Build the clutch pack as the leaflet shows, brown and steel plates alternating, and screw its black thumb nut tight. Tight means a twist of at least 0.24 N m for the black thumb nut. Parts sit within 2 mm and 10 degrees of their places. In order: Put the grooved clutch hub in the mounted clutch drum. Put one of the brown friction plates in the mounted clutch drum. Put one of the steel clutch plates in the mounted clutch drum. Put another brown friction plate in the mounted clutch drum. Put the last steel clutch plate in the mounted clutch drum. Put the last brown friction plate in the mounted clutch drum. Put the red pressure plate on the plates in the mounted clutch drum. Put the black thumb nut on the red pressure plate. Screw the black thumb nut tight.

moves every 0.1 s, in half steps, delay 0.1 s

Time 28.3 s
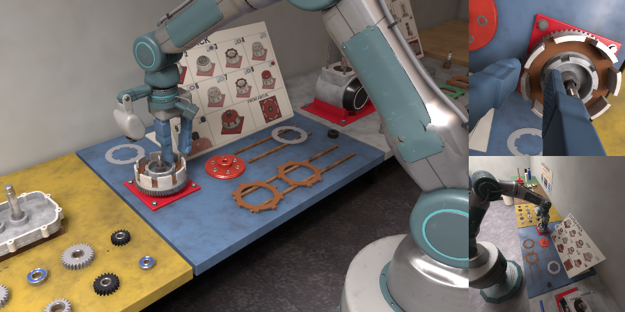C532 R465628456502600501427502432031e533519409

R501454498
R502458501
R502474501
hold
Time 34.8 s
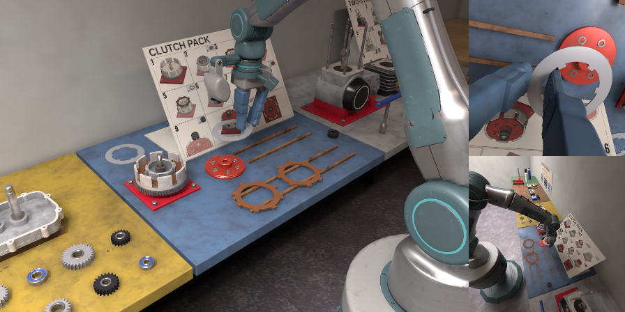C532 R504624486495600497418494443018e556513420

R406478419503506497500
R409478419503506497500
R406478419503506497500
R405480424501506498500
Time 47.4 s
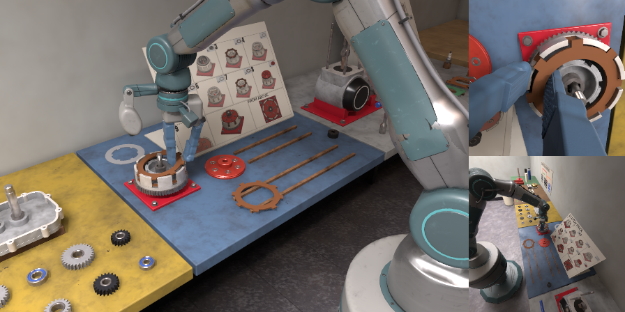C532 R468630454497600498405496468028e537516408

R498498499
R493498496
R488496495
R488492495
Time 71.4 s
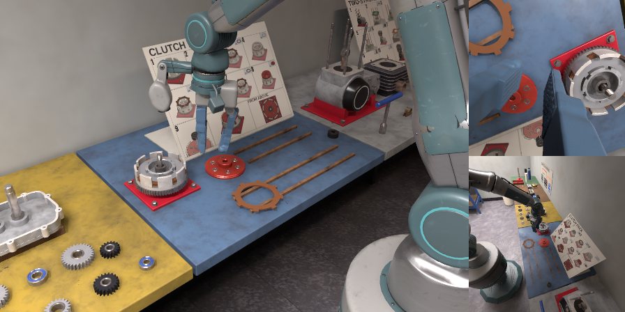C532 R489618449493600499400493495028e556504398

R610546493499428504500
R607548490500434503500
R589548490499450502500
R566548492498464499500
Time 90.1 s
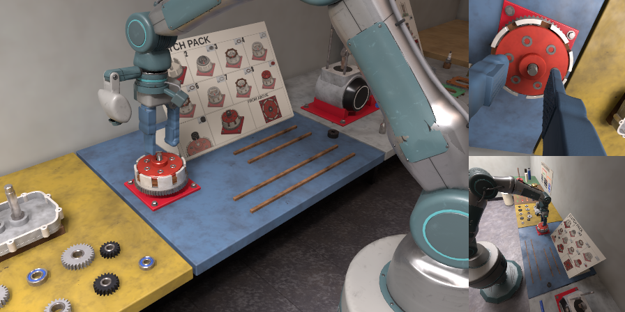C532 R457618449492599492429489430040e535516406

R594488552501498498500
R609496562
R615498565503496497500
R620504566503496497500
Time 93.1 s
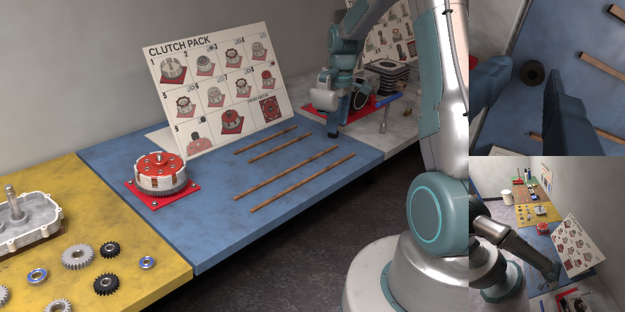C532 R570639513500600499438500422039e579518437

R498496496
hold
hold
R500498497
R498502499501496498500
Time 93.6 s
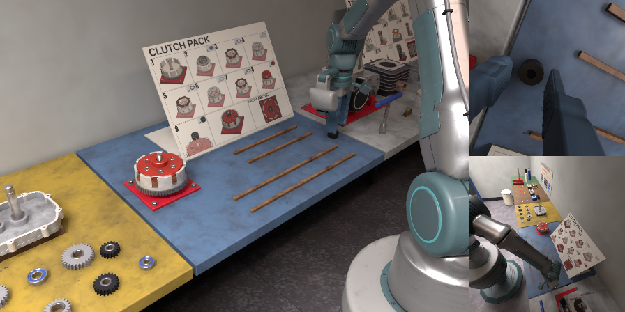C532 R570639513500600499438500422039e579518437

R500508500503486500500
R500516500502484501500
R501522498
R500522500500498500500
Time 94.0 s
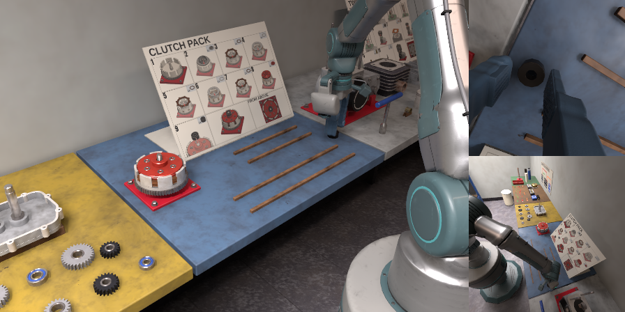C532 R569642513500600500444500417039e579519437

R500514500
R502506501
R502500501
hold
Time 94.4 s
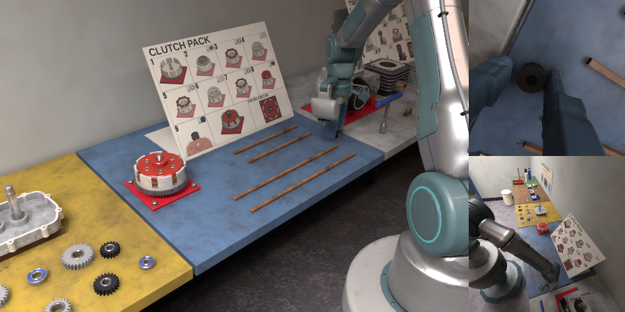C532 R570645514500600500444500417039e579521439

R500498500
R500498497500500500481
hold
hold
hold
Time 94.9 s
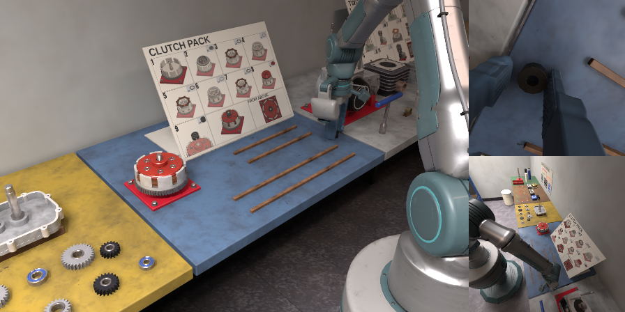C532 R570645514500600500444500417033e579521440

hold
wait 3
R498474496500498500500
R489450491500494500500
R460434477501476498500
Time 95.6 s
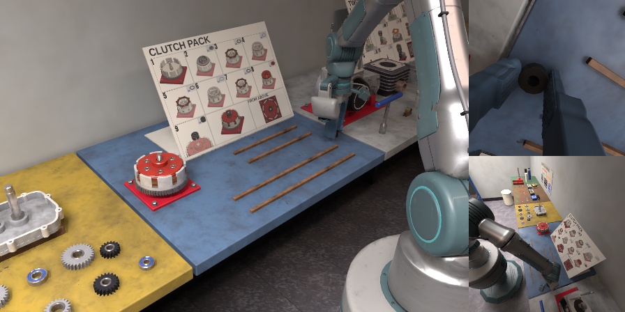C532 R569642514500600500445500417030e579521439

R426440457501456498500
R401454444500438500500
R391466438499426502500
R392476439499420502500
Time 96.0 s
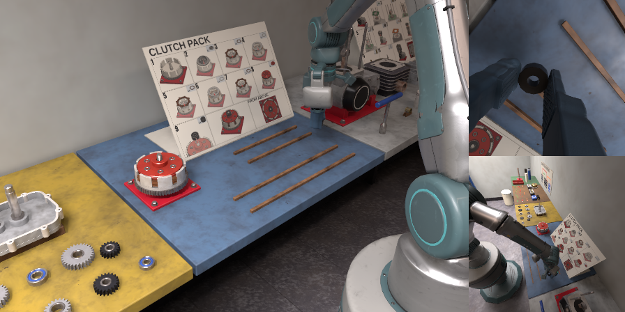C532 R554632506501600501475501403030e574514430

R400478442499418502500
R405482445499416502500
R410482446499416502500
R414484444500416500500
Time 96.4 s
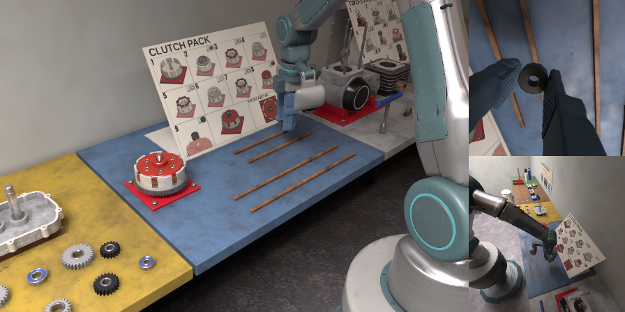C532 R532628493500600501539500408030e565510421

R417482447500416500500
R419484448499416502500
R417484449499418502500
R414484450499418502500
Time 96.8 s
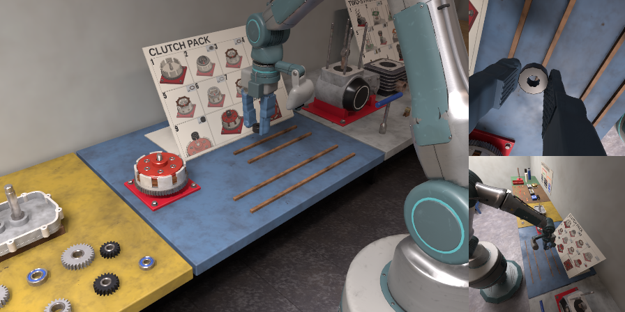C532 R517625484500600500579500439030e560509417

R412482450500418500500
R410482446499416502500
R404482444500416503500
R399480440500418503500
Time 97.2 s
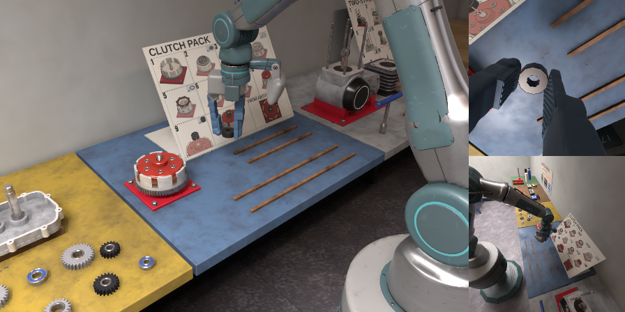C532 R499622474500600500600500493030e554510412

R395480436499420502500
R393480435499426502500
R395480439499436502500
R404480446499454502500
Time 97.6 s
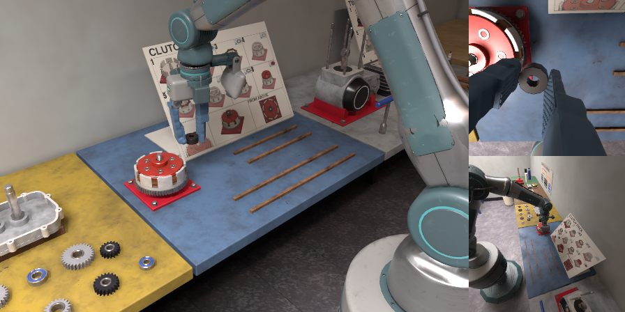C532 R478619461500600500589500545030e545511408

R421488458499472502500
R448506472
R474520484
R494516495
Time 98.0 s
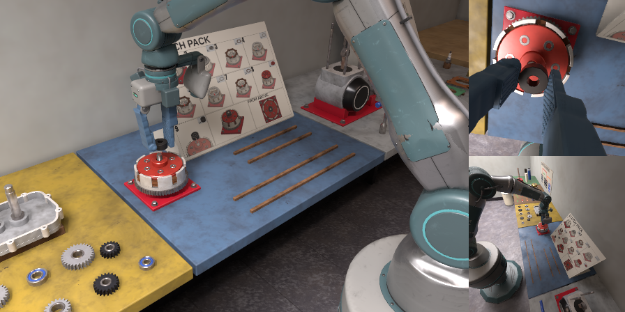C532 R463619454500600500580500561030e537515406

R501506498
R503498500
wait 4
R504498501
hold
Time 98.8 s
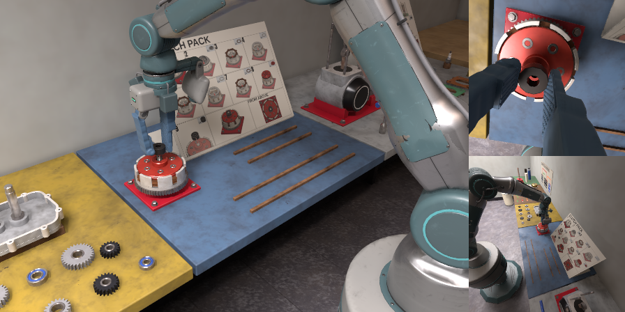C532 R463620453500600500580500560030e535516406

R504496501
hold
hold
hold
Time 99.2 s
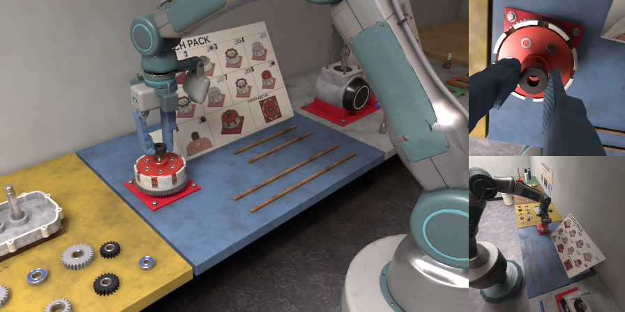C532 R463620454500600500580500560030e536516406

R501500498
R501504498503500500500
R501506496
R501506496
R501504498
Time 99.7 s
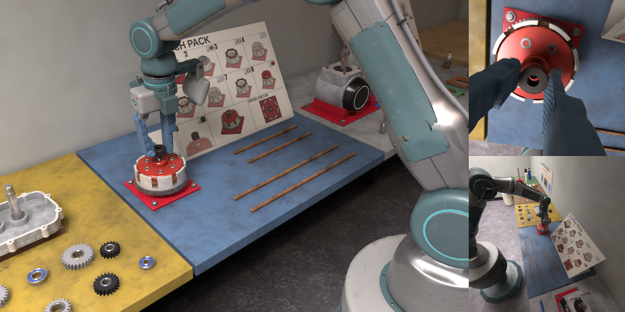C532 R463622453500600501580499560030e535516406

R500504500
R501504498
R501504498
R503502500
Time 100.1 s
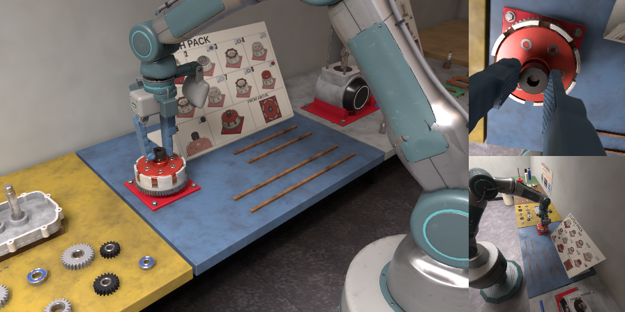C532 R463623453500600501580499560030e535516406

R503502500
hold
hold
R503502497499526502500
R504502495499554502500
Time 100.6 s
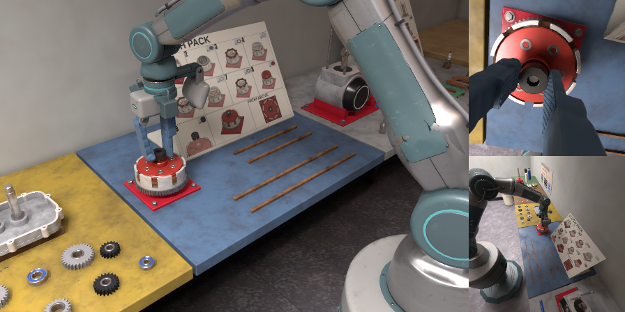C532 R463624453500600501580499560030e535517406

R504502493499586502500
R503502490499608502500
R500502487499620502500
R500502487499624502500
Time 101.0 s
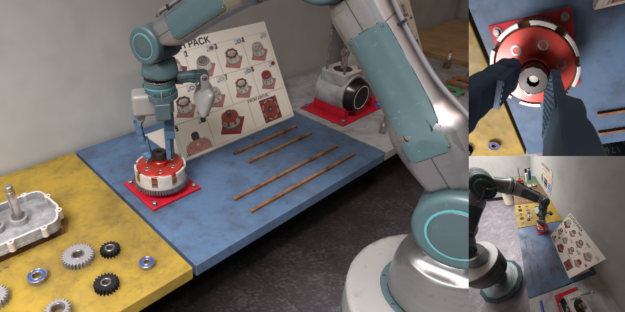C532 R463624451500600501599500512030e535516406

R497502487500624503500
R496502489500622503500
R494502492499622502500
R492502494499622502500
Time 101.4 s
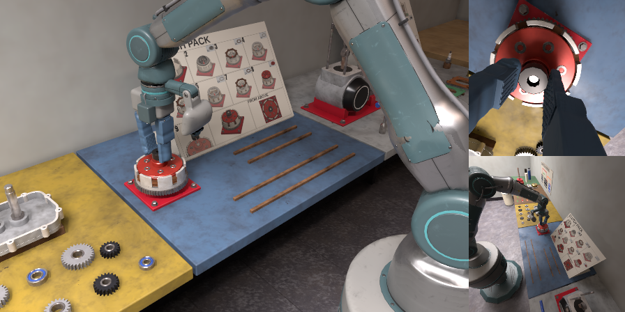C532 R462624448500600501575500434030e535516404

R490502497500624500500
R490500499500624500500
R490502502500624500500
R491502505502622501500
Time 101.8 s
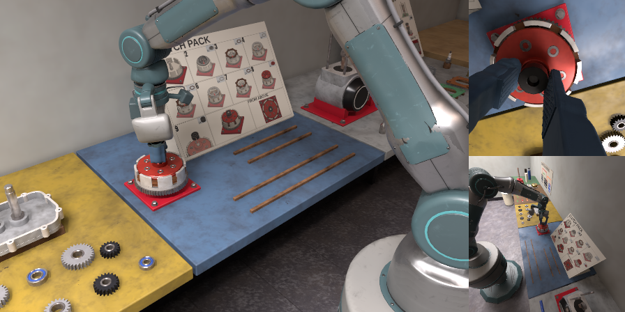C532 R459624447501600500500500400030e533517404

R492502509502622501500
R495502512502622501500
R497502513500624500500
R500502513500624500500
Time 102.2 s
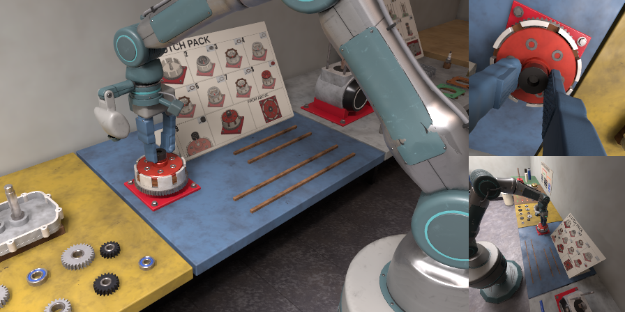C532 R457624449501600500426500433030e531519405

R503500513500622500500
R504500514500622500500
R508500512500622500500
R511500512501624498500
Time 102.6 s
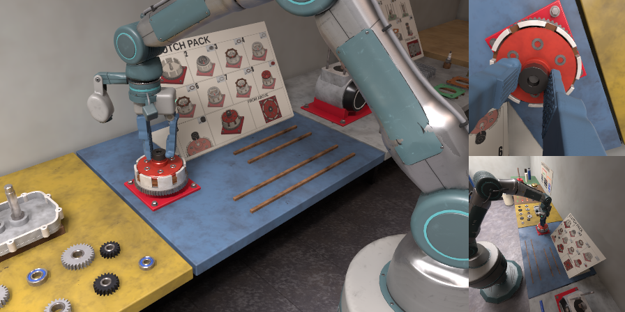C532 R456624452500600499402500522030e530520407

R514500509501624498500
R515500507500624500500
R516500506500622500500
R517500504500618500500
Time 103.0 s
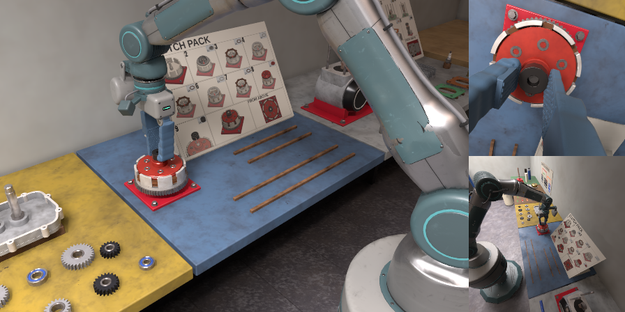C532 R458624454499600499443500582030e531520408

R514500502500600497500
R510500501498576499500
R507500501500544500500
R503500500500518500500
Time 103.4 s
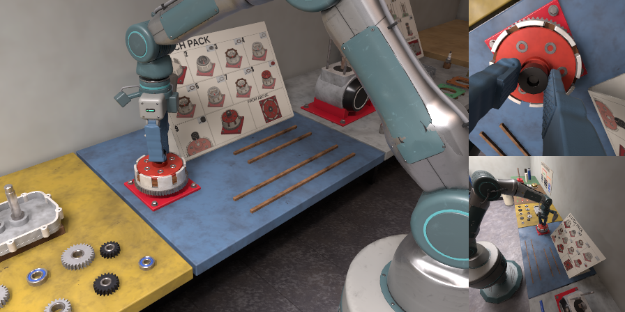C532 R460624455499600500509500600030e533519408

R502500501
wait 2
R502498504500500500514
R501496506500494500508
R496496507500472500500
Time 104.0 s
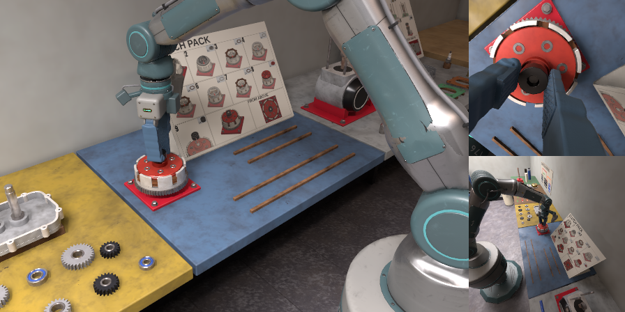C532 R461624455500600500517500598030e533519408

R491496508503446500500
R487498500503414500500
R484496494503390503500
R485496490502376501500
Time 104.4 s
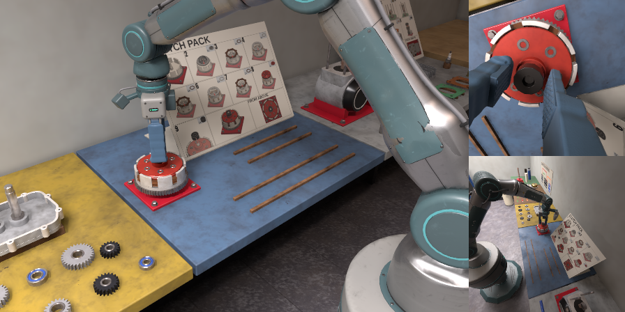C532 R458624456500600501474499596038e532520408

R486498488502376501500
R488498483502376501500
R493498481500376503500
R497496479499376504500
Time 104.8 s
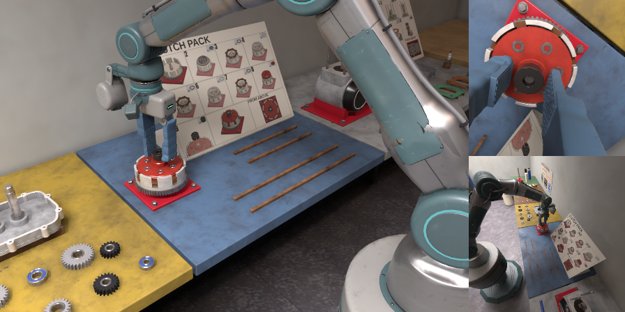C532 R455624453498600501409498542038e530520407

R501498480499376504500
R505496481499376504500
R511496481499376502500
R515496482499376502500
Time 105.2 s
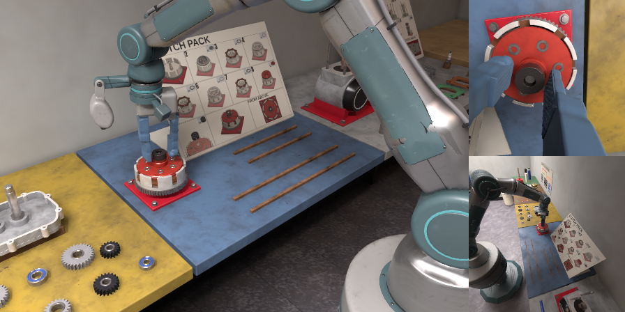C532 R455624449496600498409496458038e531519406

R516498484499376502500
R517498488496376502500
R522498492497376500500
R523498498497376500500
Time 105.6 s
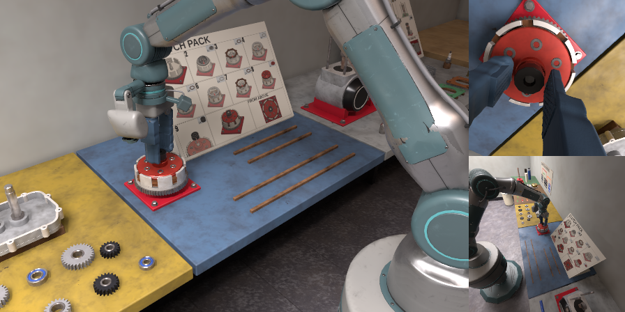C532 R458624447499600494473494404038e533518405

R523498501498376499500
R520498507497376497500
R519498508497374497500
R517496514497376497500
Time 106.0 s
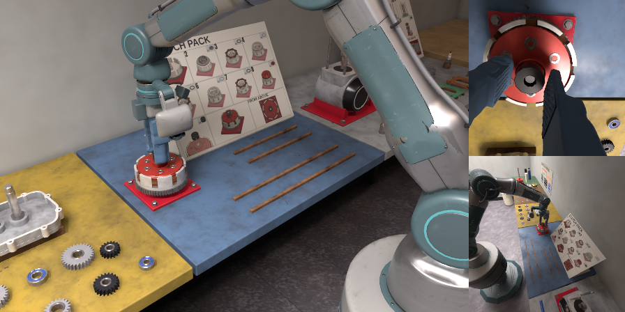C532 R462624447505600494556492417038e533518406

R514496517500376497500
R510496519500376497500
R506498518501378498500
R500498516501398498500
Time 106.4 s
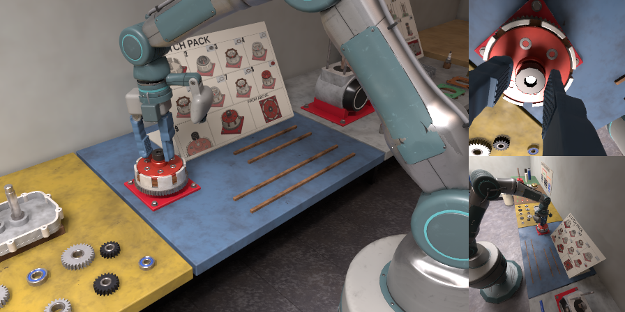C532 R464624450510600499599490489038e532519406

R495498512500422500483
R495498506500456500500
hold
hold
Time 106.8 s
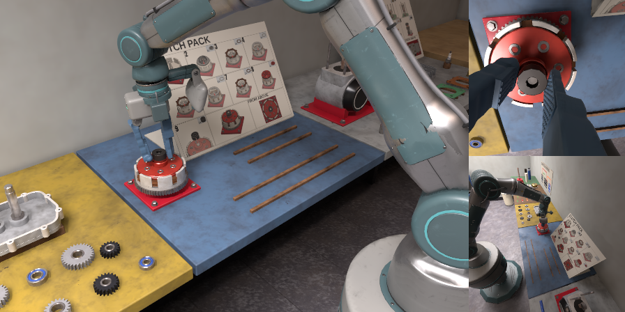C532 R463624453509599504593490535031e531519406

R501498498500506500500
R501498496500528500500
R502498491502554501500
R502498488502588501500
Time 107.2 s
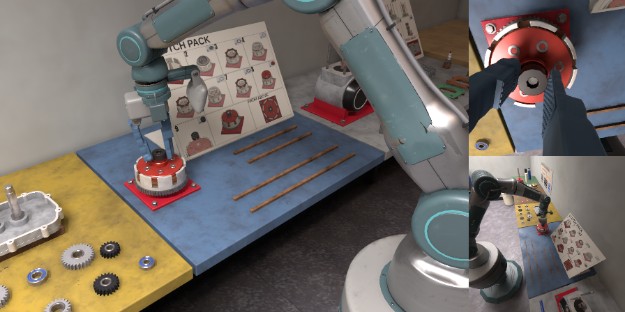C532 R464624452510599503596490524030e531519406

R500498484500610500500
R496498483499624502500
R493498484499626502500
R490498487499626502500
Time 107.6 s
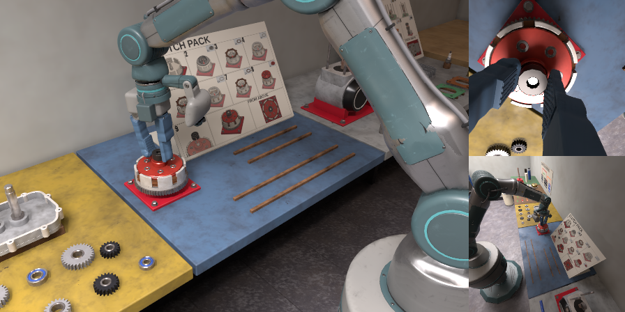C532 R463624449509600496587490452030e531519407

R488498490500626500500
R485498493500626500500
R485498496499626502500
R484498500499626502500
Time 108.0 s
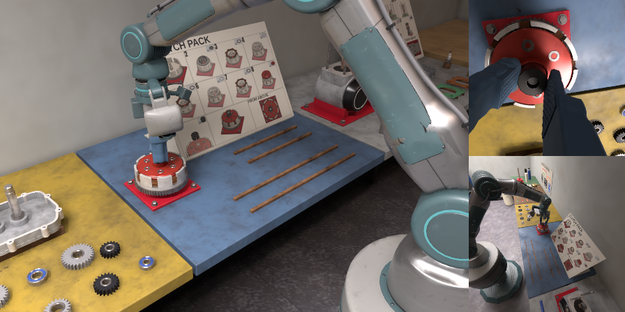C532 R460624447502600490509490401030e532519407

R486496504499626502500
R486498507500626500500
R488498511502626501500
R491496514502626501500
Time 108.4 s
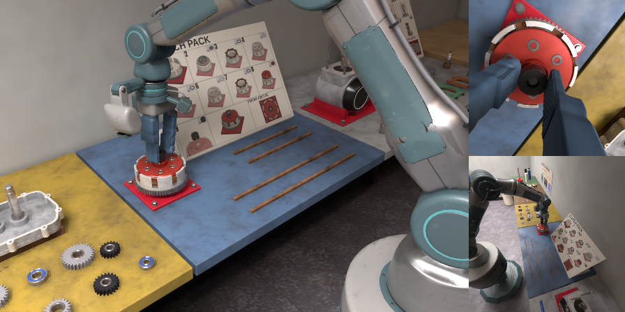C532 R457624448495600492438491422030e533518407

R494496516502624501500
R499496517502624501500
R503496518502624501500
R506496518502624501500
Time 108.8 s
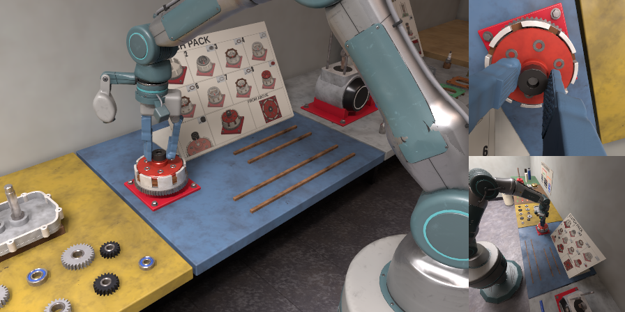C532 R456624451491600499400491497030e534517406

R509496518502624501500
R513496516502624501500
R515496513502624501500
R518496510500624500500
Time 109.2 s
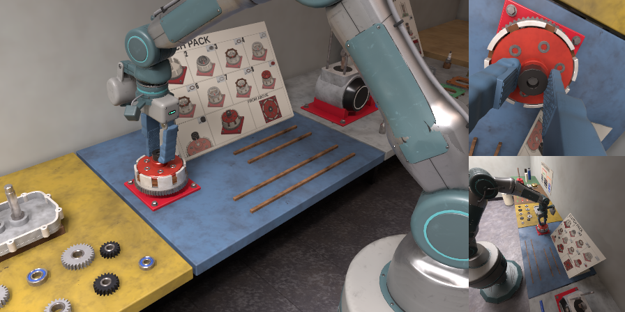C532 R457624454493600507433490574030e534517405

R519496505500622500500
R517496501500604500500
R513496500501578498500
R508496499501544498500
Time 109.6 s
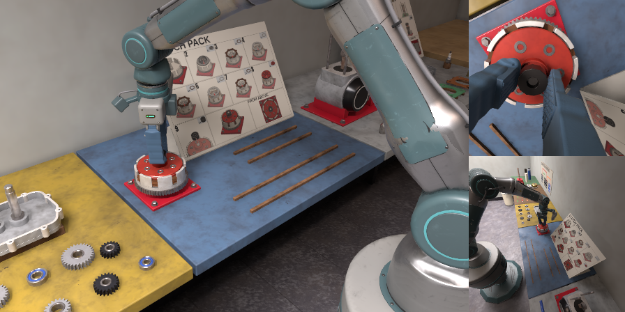C532 R460624455500600509504491599030e533517405

hold
hold
hold
R503496503502500501514
R503496505502496501507
